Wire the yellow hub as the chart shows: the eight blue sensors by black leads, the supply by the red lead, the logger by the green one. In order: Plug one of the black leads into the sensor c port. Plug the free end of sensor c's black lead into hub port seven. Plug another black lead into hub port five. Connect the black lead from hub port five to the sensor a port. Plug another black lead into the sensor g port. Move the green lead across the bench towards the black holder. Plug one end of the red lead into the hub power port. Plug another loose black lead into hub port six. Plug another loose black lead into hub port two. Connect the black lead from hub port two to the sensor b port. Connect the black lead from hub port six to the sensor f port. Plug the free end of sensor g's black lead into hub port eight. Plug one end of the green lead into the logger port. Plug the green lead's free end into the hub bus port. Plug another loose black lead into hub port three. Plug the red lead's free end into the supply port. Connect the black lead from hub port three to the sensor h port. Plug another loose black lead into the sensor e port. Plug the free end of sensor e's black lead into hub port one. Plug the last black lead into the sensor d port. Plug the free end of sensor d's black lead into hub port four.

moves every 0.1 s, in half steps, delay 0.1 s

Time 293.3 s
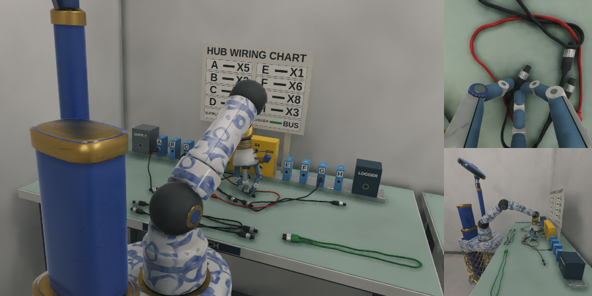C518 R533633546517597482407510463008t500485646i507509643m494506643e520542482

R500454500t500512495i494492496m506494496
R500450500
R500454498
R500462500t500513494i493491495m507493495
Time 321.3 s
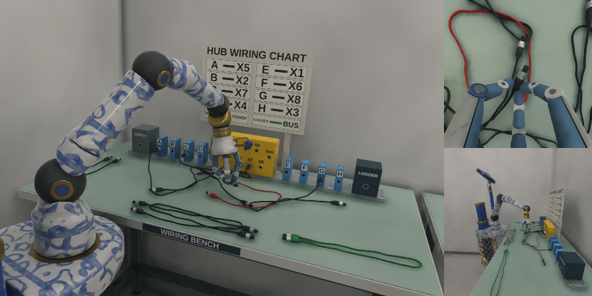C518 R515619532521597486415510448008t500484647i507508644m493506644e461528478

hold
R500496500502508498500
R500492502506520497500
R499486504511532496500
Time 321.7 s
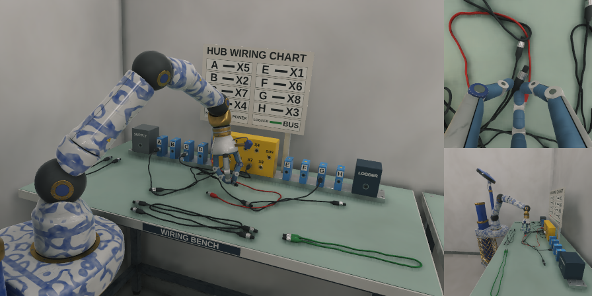C518 R515618532521597486412512454008t500484647i507508644m493506644e460527478

R499480506515544495500
R499474508519558494500
R502470510524570496500t500514494i491491494m509493494
R500468512524574496500t500515493i489490493m511491493
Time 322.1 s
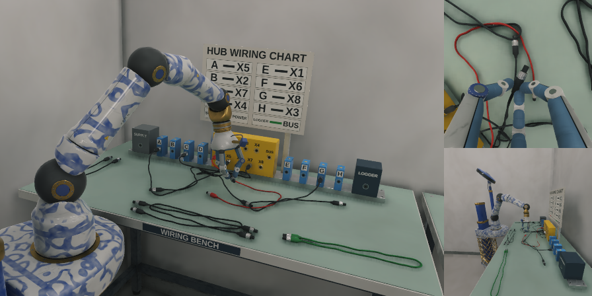C518 R515614534521597490403519487008t500484647i507508644m493506644e458526478

R501470514524574496500t500517492i488489491m513490491
R499470518524576498500t500518491i486488490m514489490
R501472518524576500500
R501472518524574500500
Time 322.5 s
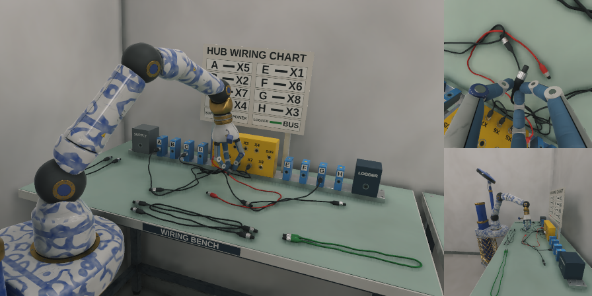C518 R515607538519598498415518549007t500484647i506508644m494506644e454523479

R500474522525574502500
R500476522525574504500
R500480524523574504500
R500480524523576506500
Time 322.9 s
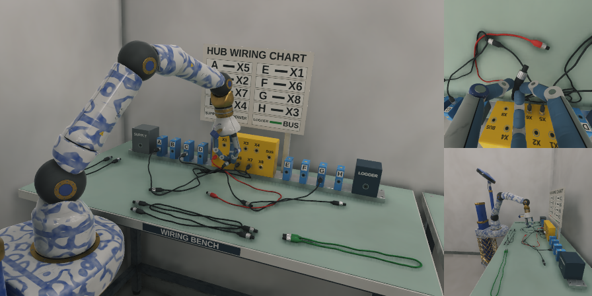C518 R515602542519598504447507585007t500485647i506508644m494506644e452523479

R499482527524576508500
R501482528522574508500
R499484529522574508500
R499488531524576510500
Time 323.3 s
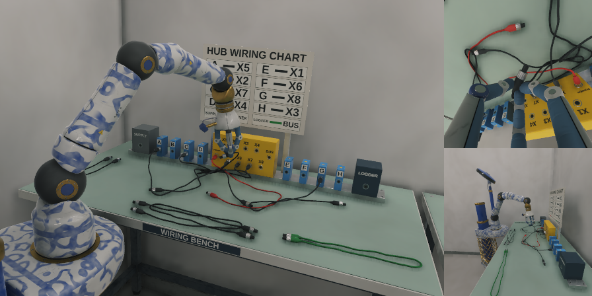C518 R515598549518598511507488599007t500485647i506508644m494506644e450523483

R499490531524574512500
R501492530523574514500
R501492530521574515500
R499494531521574516500
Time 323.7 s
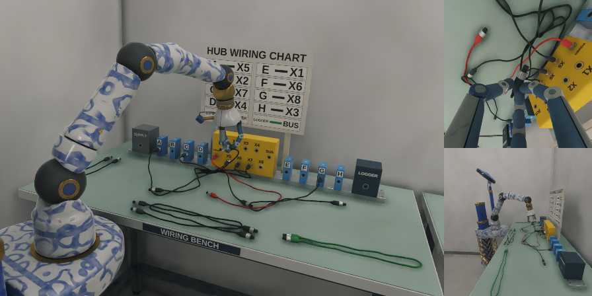C518 R515596556517597518558476578007t500484647i506508644m494506644e450524486

R500498533523574516500
R502504532522574518500
R502506532522574518500
R503510530522574520500
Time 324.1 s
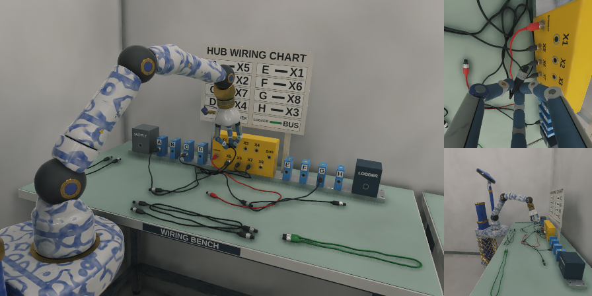C518 R515597562515596524589476539007t500485647i506508644m494506644e450526489

R503514528522572522500
R505518526520572523500
R503522526520570523500e506510509
R504524522518556519500
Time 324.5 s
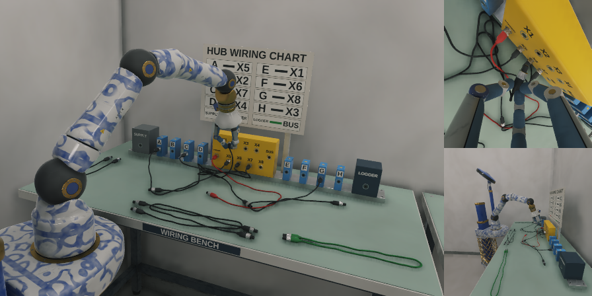C518 R516600568515594530598489485007t500485647i506508644m494506644e450528492

R505524515513542516500
R504524513508522509500
R502524514
R503516508t500515492i489489492m511491492
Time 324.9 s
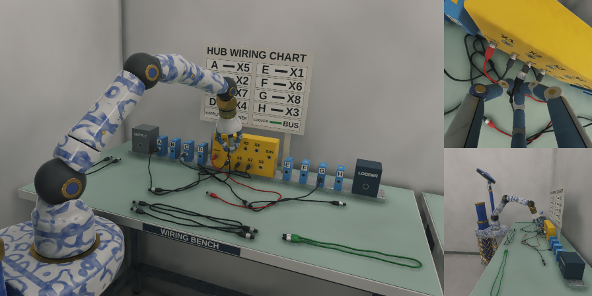C518 R516605572514593534592501460007t500485647i506508644m494506644e451530494

Rt500513494i492491494m508493495
hold
R500500500500502500500
hold
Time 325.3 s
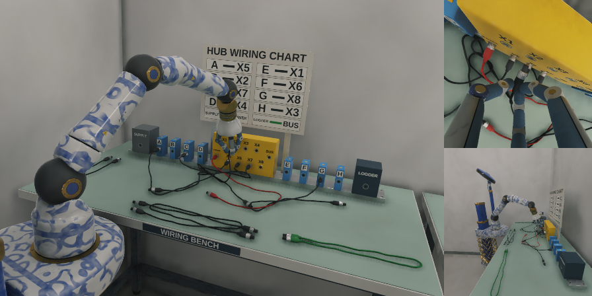C518 R517606573514593534592500460007t500484647i506508644m494506644e452531495

hold
hold
hold
hold
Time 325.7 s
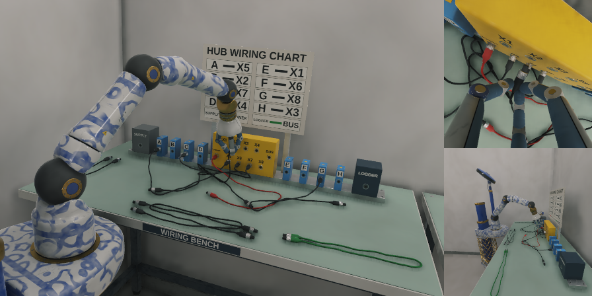C518 R517606573514593534591500460007t500484647i506508644m494506644e452531495

hold
hold
R501496506489502504500
R504492511481506507500
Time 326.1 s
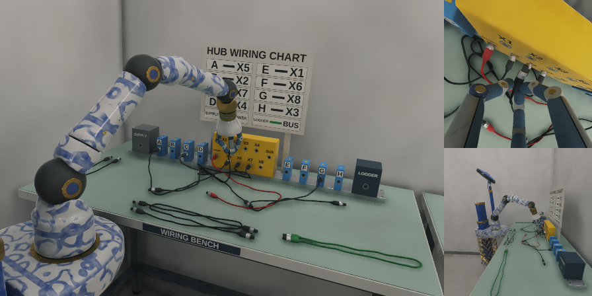C518 R517606573514593533591500460007t500484647i506508644m494506644e452531495

R505496515485504507500t500514493i491490493m509492493
R504498511t500516492i489489492m511491492
R503498508t500514493i491490493m509492493
R503500508t500513494i492491494m508493495
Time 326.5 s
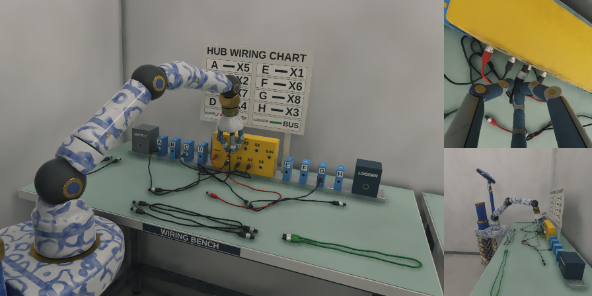C518 R517605575511596524591500458007t500484647i506508644m494506644e455539502

R503500506
R503500504
R501498504
R501498506
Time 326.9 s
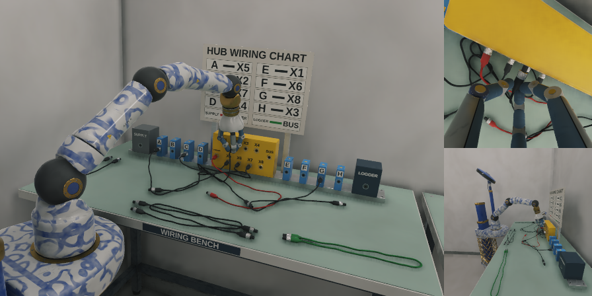C518 R518605576511596524591500458008t500484647i506508644m494506644e455540502

hold
Rt500514493i491490493m509492493
Rt500516492i489489492m511491492
Rt500517491i487488490m513490490
Rt500521489i483486487m517488487
R503498504t500526484i478483480m522485481
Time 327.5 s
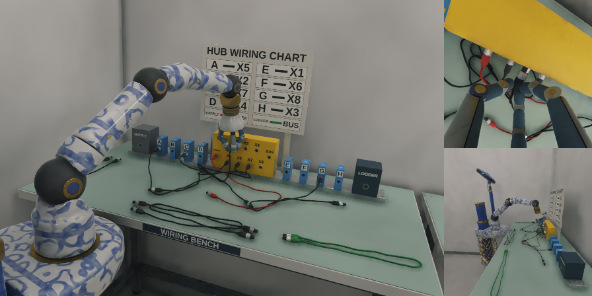C518 R518605577511596524591500458007t500484647i506508644m494506644e455540503

R503496506i477482480m523484481
R503496508t500526484i477482479m523484480
R504496509
R504498511
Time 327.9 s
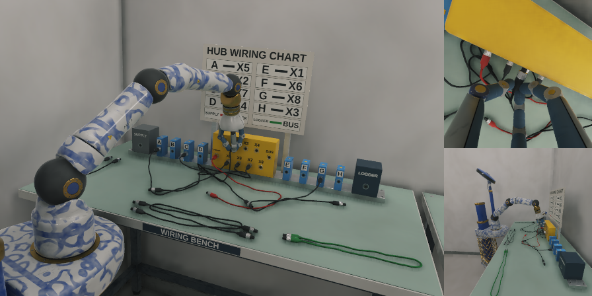C518 R518605577511596524591500458006t500485647i505508644m495506643e456541503

R504498513
R507498515
R507498517502502498500
R507498517
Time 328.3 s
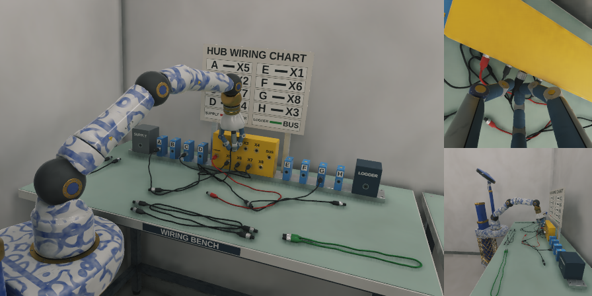C518 R519604579511596524591500458006t500485647i505508644m494506643e457544505

R506498513
hold
R506500509
R503500504
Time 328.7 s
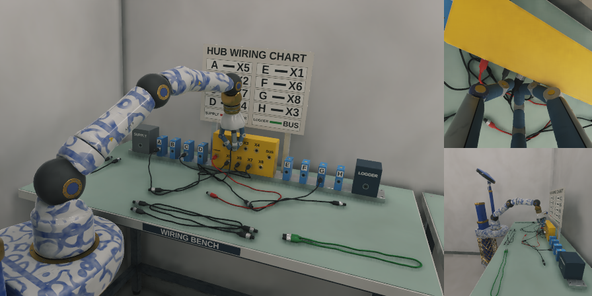C518 R519604579511597523590500457006t500485647i504508644m494506644e457545505

R500500500
R499500496
R499500494
Rt500524486i481483482m520485483
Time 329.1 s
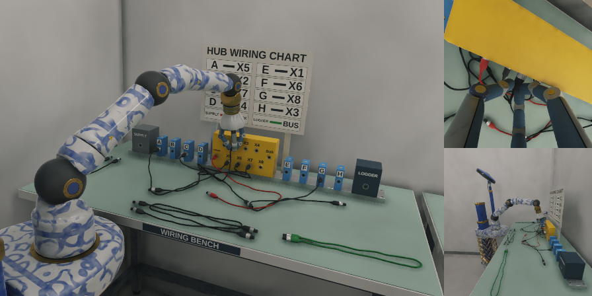C518 R519604579512596524590500457006t500485647i505508644m494506643e456542504

Rt500520489i484485487m516488488
Rt500523487i481484484m519486485
Rt500525485i479482481m521485482
Rt500526485i477483480m522484481
R502498498t500519489i485487487m515489488
R502498500t500505496i500496497m499497498
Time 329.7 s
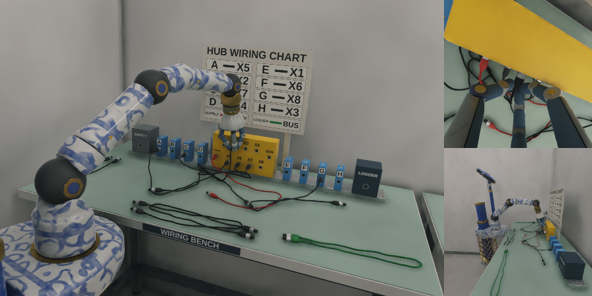C518 R519604579512596525590500457006t500485647i505508644m495506643e456542504

Rt500494500i512503502m488504503
R499496496t500493500i513504503m487505503
R497492494t500494500i512503503m487505503
R497486492t500497500i511502503m493503502
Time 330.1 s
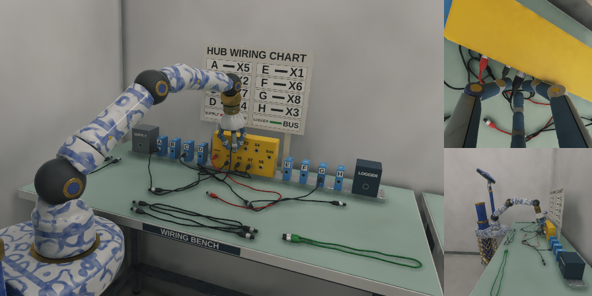C518 R519604578512596524590500457021t500479647i513510645m485509646e456542504

R494472489i508501502m498501501
R484456480498494500500t500501500i507501501
R463444462494474499500i501500500
R442440448489450498500i498500499
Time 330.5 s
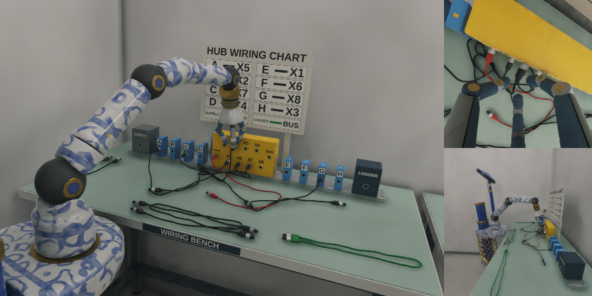C518 R515596573511597524593499464031t500478646i522512647m481511647e453535499

R422452439487430498500
R410474439486418501500i497500499
R403492438486412502500
R402504441489410504500
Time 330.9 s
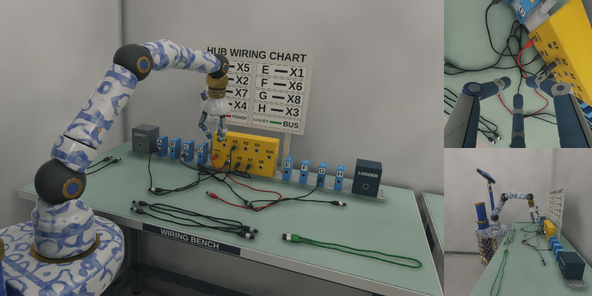C518 R499590562502598519599496511029t500478646i520512646m481511647e446525490

R402516442493412505500
R402526442495410507500
R407540446497410509500
R416556450500412510500
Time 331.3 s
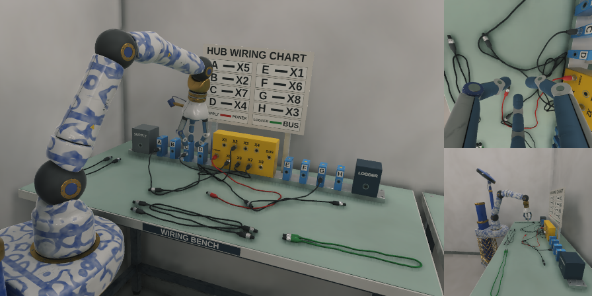C518 R477595548488599511568500574028t500478646i519512646m481511647e438516478

R427576458502412512500
R443588466504416513500
R465584478504438511500
R479572487503462508500
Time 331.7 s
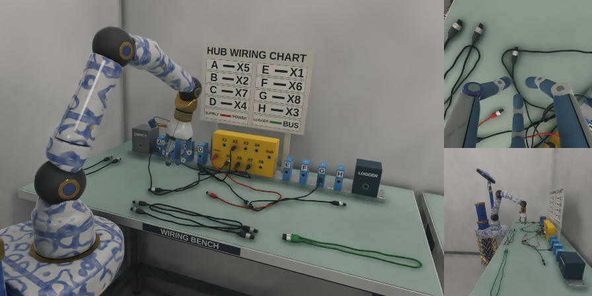C518 R465610541477597504521501598028t500478646i519512646m481511647e438515477

R491552496502484502500
R496534499
R500516498500500500500
R500506498
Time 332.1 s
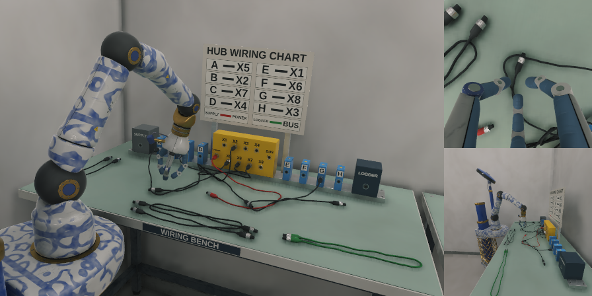C518 R463620540475597502510500599028t500478646i519512646m481511647e442518480

hold
hold
R492508501500494500500
R484520503502488500500
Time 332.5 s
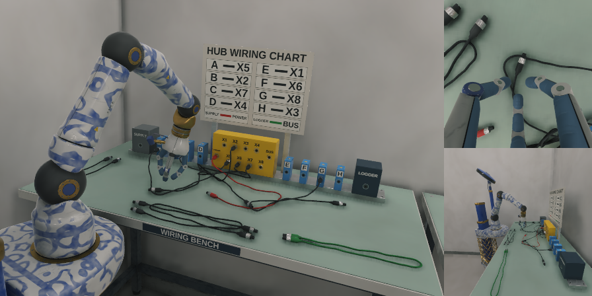C518 R463620540475597502510500600028t500478646i519512646m481511647e442518480

R477536506502482500500
R474544505500478502500
R480540504500484502500
R488530502
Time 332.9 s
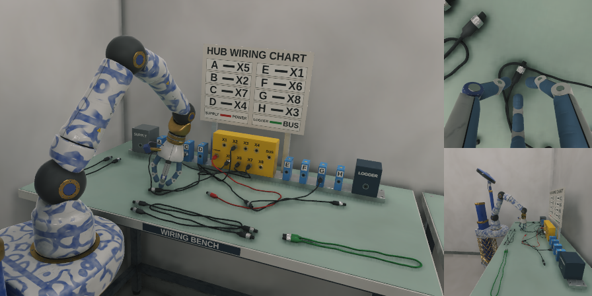C518 R458628541474596499496500600028t500478646i519512646m481511647e444520483

R494520501
R498512500
hold
hold
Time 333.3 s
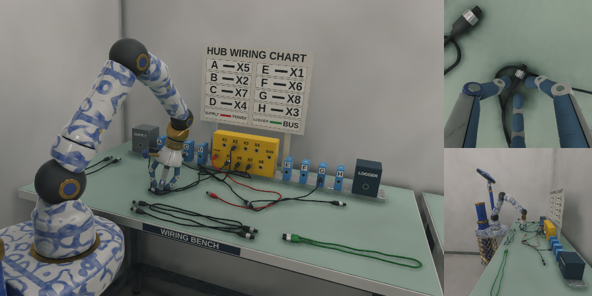C518 R458632541474597499495500600027t500478646i519512646m482511646e445522485

R500502498m498500500
hold
hold
Rm498500501
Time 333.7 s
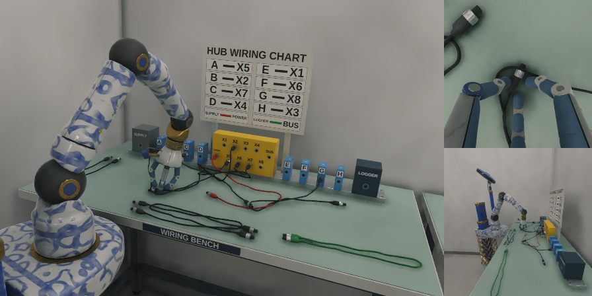C518 R457632541474597499495500600028t500478646i519512646m482511646e445522485

Rt500502500i499499500m500499501
R500504500496500499500t500505500i497497500m502498501
R498508500491500497500m502498501
R498510500489500496500t500505500i496498500m502498501
R498510500489500496500t500505500i496498500m501498501
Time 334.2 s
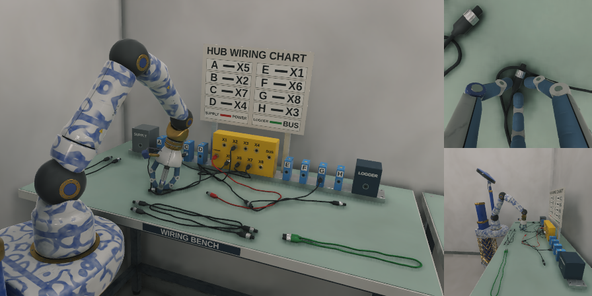C518 R458633541475597496495503600019t500482647i517509646m487509645e445522487

R498510500489500498500t500499500i496498500m500498502
R498510500492500499500i499499500m496501502
Rt500508497i493496496m503497499
Rt500515494i486492492m509494495
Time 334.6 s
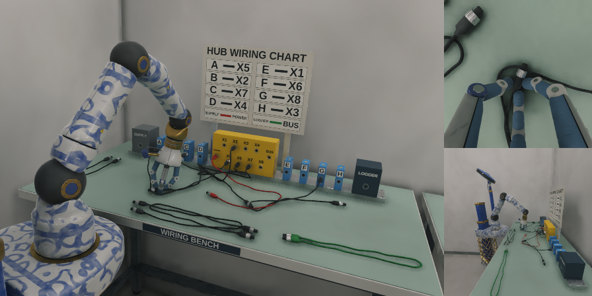C518 R458633542477597490495509600015t500482647i514508647m490507644e445523489

Rt500520491i481489488m515490491
R496508501t500518491
hold
Rm510491493
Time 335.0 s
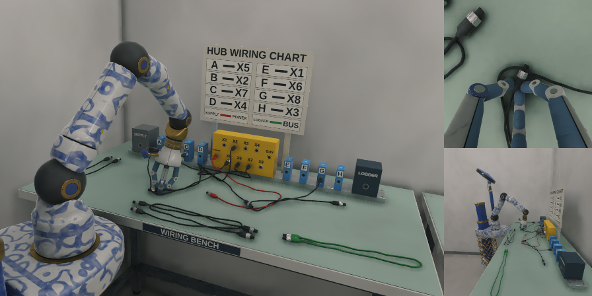C518 R458633541477597489495510599008t500485646i508508644m495507642e445524489

R498502500
R498498502
R508494513
R522492522t500515493i490490493m507492495
R529490527t500512495i492492495m504494497
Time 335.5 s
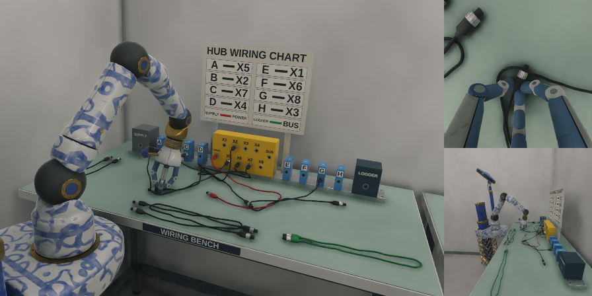C518 R458633542477597489495510599008t500485646i508508644m495507642e445524490

R529486527
R522474522t500513494i492491494m505494496
R515462514
R507446505
